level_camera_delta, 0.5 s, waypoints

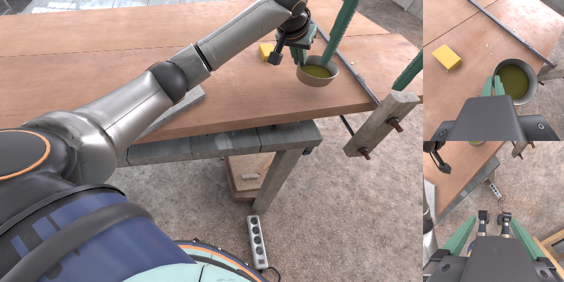R 197 163 241, 0 100 0, 79 0 -62, 80. L 250 348 538, 45 81 38, 78 -16 -60, 5. Camera 532, 0 80 59, 100 0 0

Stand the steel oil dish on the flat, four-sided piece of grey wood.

R500500500 L500496500500500500495
